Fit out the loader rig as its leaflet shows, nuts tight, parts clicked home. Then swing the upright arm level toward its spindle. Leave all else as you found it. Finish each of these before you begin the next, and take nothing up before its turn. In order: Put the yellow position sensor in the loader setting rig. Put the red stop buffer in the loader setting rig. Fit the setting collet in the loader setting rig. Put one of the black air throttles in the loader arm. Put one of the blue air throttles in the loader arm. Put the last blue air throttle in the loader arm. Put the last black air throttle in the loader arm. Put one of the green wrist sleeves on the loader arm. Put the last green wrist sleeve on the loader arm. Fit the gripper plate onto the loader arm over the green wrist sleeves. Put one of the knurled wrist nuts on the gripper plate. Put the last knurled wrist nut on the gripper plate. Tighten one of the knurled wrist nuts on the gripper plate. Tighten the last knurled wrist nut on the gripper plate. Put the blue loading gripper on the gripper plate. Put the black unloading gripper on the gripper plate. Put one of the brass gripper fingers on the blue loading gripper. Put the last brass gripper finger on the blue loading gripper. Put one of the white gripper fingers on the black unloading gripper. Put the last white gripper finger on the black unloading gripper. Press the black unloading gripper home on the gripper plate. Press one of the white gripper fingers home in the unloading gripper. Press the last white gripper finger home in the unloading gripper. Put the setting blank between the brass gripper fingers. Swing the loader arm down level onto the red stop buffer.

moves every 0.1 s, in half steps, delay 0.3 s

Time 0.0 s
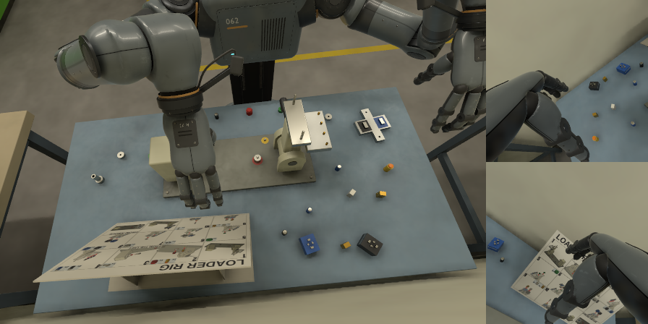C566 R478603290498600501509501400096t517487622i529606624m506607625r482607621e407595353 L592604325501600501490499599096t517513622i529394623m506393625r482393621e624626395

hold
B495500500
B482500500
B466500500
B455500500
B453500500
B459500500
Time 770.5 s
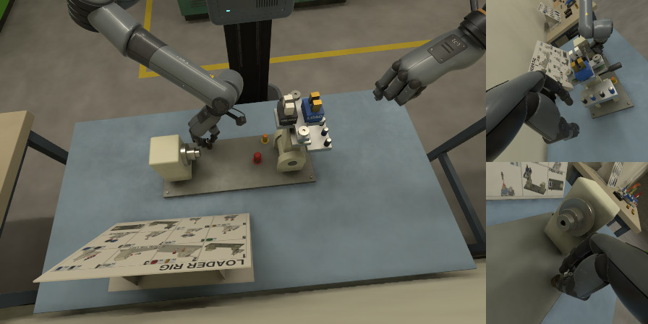C566 R462673344500600502408500461007t517532624i524557625m506555626r487541567e415578379 L572601329501600500593499536019t516478624i526429625m506456575r487460566e615586414

Rt501512496i500494497m500494497r500500497
Rt501510497r500500497
Rr500500497
R502500501r500500497
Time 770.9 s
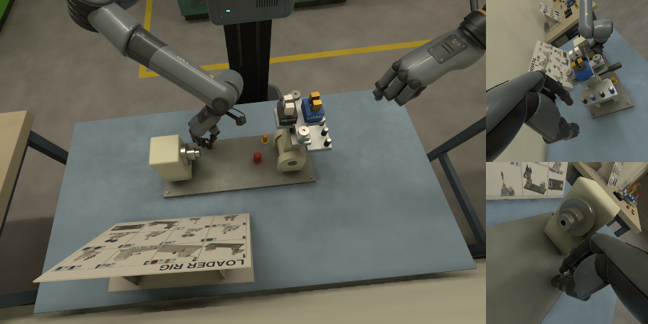C566 R462673344500600502408500461004t517535623i524557624m506554624r487541564e415578379 L572601329501600500593499536019t516478624i526429625m506456575r487460566e615586414

hold
Rm500495498r500500497
hold
hold
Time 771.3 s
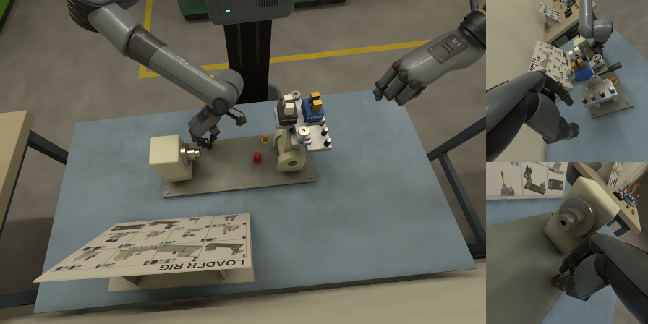C566 R462673344500600502408500461005t517534623i524557624m506554624r487541561e415578379 L572601329501600500593499536019t516478624i526429625m506456575r487460566e615586414

Rr500501498
hold
hold
Rr500501499
R501496498
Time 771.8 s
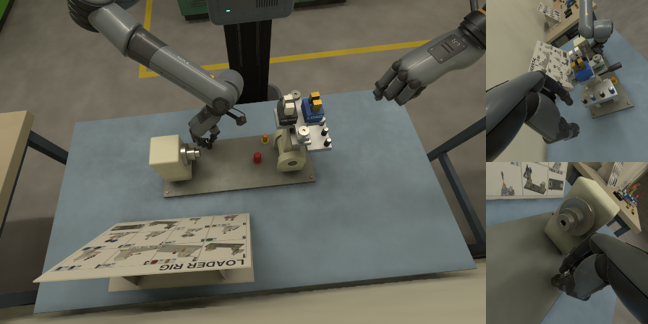C566 R462673344500600502408500461005t517534623i524557624m506554624r487542557e415578379 L572601329501600500593499536019t516478624i526429625m506456575r487460566e615586414

R501494498
R500490500
R500488500
R500488500
R500488500
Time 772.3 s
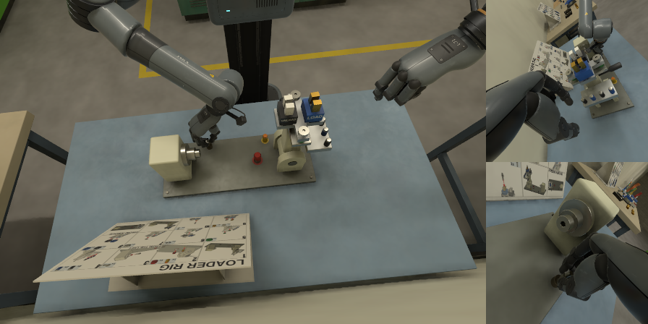C566 R462672344500600502408500461005t517534623i524557624m506554624r486542556e415578380 L572601329501600500593499536019t516478624i526429625m506456575r487460566e615586414

R500486500
R500486500
R502488501
R502490501
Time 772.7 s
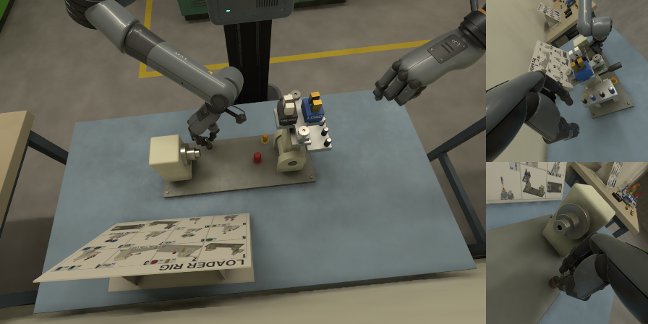C566 R462669344500600502408500461005t517534623i524557624m506554624r486542556e414577380 L572601329501600500593499536019t516478624i526429625m506456575r487460566e615586414

R500490500
R502488501
R501488503
R502488504
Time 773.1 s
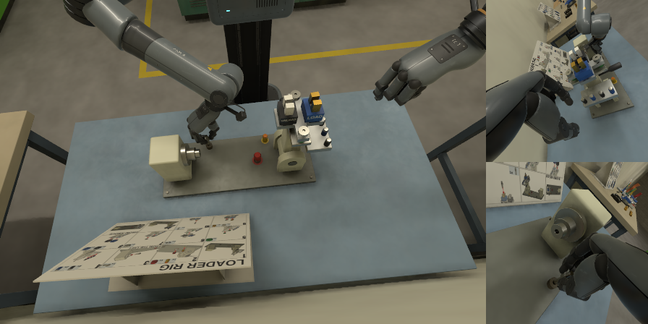C566 R462667344500600502408500461005t517534623i524557624m506554624r486542556e414575381 L572601329501600500593499536019t516478624i526429625m506456575r487460566e615586414

R503488502
R503488502
R503490502
R503490502
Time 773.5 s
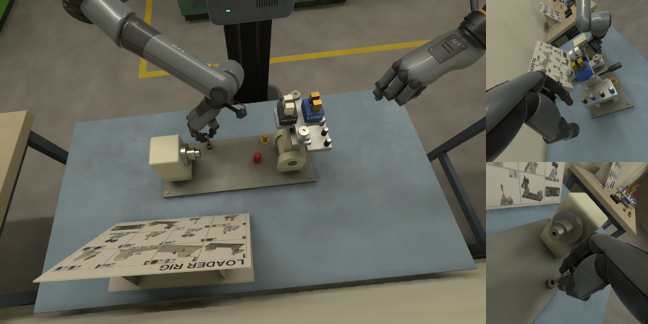C566 R463664345500600502408500461005t517534623i524557624m506554624r486542556e413574381 L572601329501600500593499536019t516478624i526429625m506456575r487460566e615586414

hold
hold
R500498500
R502488501500498500500
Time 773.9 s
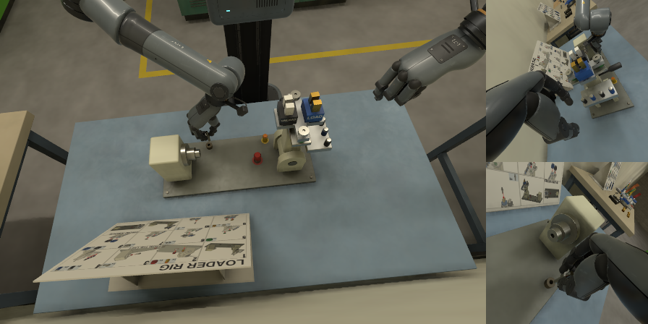C566 R463662345500600502408500461005t517534623i524557624m506554624r486542556e413574382 L572601329501600500593499536019t516478624i526429625m506456575r487460566e615586414

R505472503501494498500
R512450507501488498500e495470516
R517428510500484500500
R523416509500480500500
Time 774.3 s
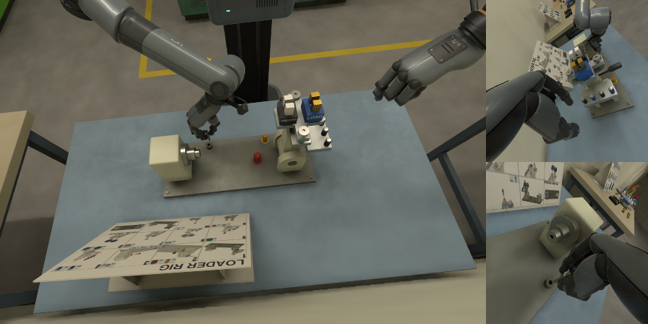C566 R464660345500600502409501459005t517534623i524557624m506554624r486542556e413572382 L572601329501600500593499536019t516478624i526429625m506456575r487460566e615586414

R528410504502476501500 L500498500
R533410498502474501500t501512497i499492498m500494497
R537412496500472500500
R539412493500470500500
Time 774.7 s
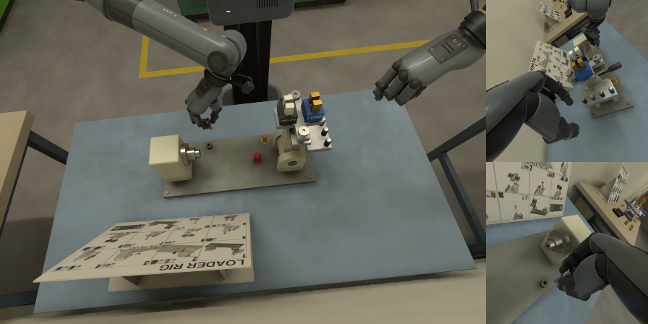C566 R469642347500600502416501446005t517534623i524557624m506554624r486542556e411564387 L572601329501600500593499536019t516478624i526429625m506456575r487460566e615586414

R541412494500470500500t501512496
R541412494500472500500t501510496i499493497
R542414492500472500500e511470513
R544416491500470500500t501510497m500495498
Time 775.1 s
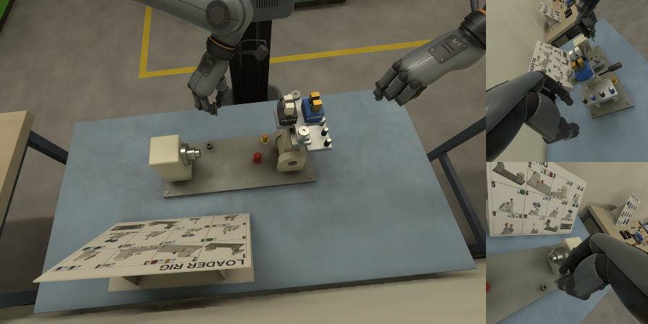C566 R477623346499600502430501429004t517534623i524557625m506554624r486542556e412557391 L572601329501600500593499536019t516478624i526429625m506456575r487460566e615586414

R549418491500470500500
R559430490500472500500
R570442487499472497500
R577452482499472497500t501512497
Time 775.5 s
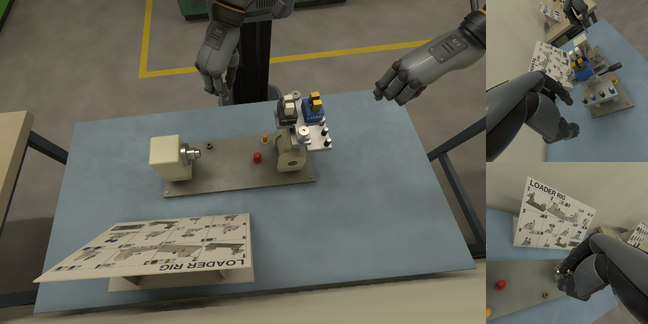C566 R486605344498600502447501415005t517534623i524557624m506554624r486542556e415552392 L572601329501600500593499536019t516478624i526429625m506456575r487460566e615586414

R581456480498474499500t501514496i499493497m500494497
R580464482500476500500t501512496m500495497
R580474482500478500500t501513496i499492497m500494497e560492488
R579488483498480499500t501515495i499491497m500493497
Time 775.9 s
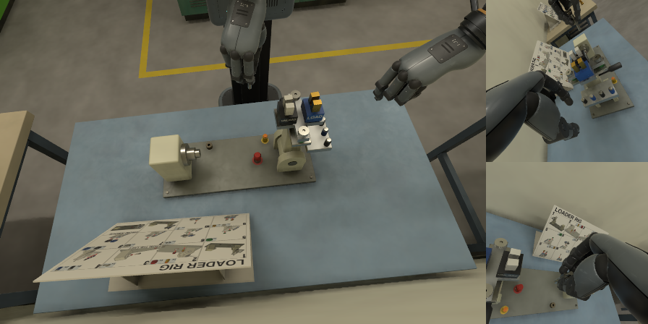C566 R503593340498600502466501406004t517534623i524557624m506554625r486542556e426549389 L572601329501600500593499536019t516478624i526429625m506456575r487460566e615586414

R576498484498482499500t501516495
R575504483499482497500m500493496
R569508484499484497500
R557510489498488499500
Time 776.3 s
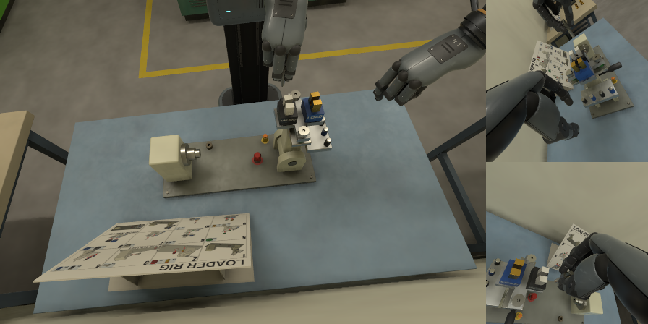C566 R520590336497600502481501402004t517535623i524557624m506554625r486542556e440549386 L572601329501600500593499536019t516478624i526429625m506456575r487460566e615586414

R543512493498492499500
R525514496
R510516499
R503514499
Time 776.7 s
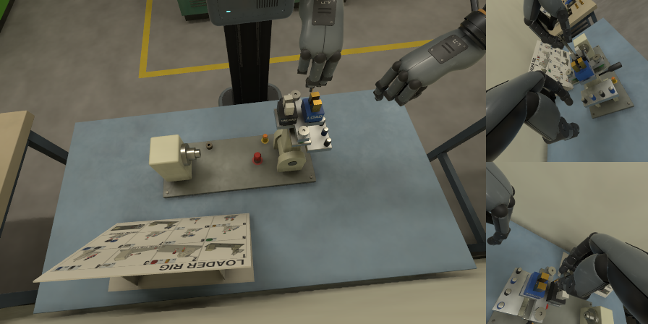C566 R533592334498600502491501400004t517535623i524557625m506554624r486542556e450551384 L572601329501600500593499536019t516478624i526429625m506456575r487460566e615586414

R500508500
hold
R500500500
hold
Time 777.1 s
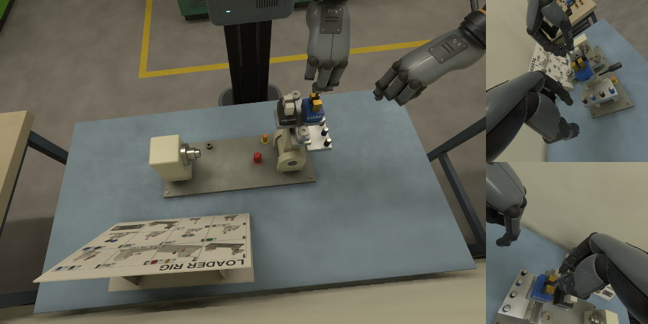C566 R534595333498600501491501400004t517535623i524557625m506554624r486542556e451552384 L572601329501600500593499536019t516478624i526429625m506456575r487460566e615586414

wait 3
R501502503
R501504503499500497500
R501506503
R499506502
